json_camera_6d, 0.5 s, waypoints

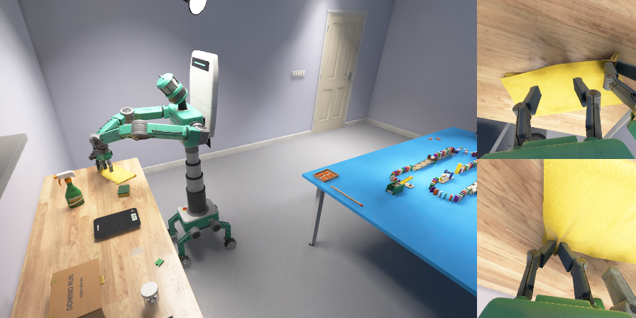R -975 73 1824, -9 94 32, 84 25 -49, 6. L -882 69 1756, 0 89 46, -84 -25 49, 57. Base. Camera 1103, 0 -89 -46
{"right": {"position": [-0.975, 0.073, 1.824], "rotation": [0.538, -0.227, 0.812, 0.838, 0.248, -0.486], "gripper": 0.006}, "left": {"position": [-0.882, 0.069, 1.756], "rotation": [-0.549, 0.386, -0.741, -0.836, -0.252, 0.488], "gripper": 0.057}, "base": [0.000, 0.000, 0.000]}

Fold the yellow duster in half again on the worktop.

{"right": {"position": [-0.976, 0.065, 1.821], "rotation": [0.538, -0.229, 0.812, 0.838, 0.248, -0.486], "gripper": 0.006}, "left": {"position": [-0.882, 0.069, 1.756], "rotation": [-0.550, 0.387, -0.740, -0.835, -0.252, 0.489], "gripper": 0.057}, "base": [0.000, 0.000, 0.000]}
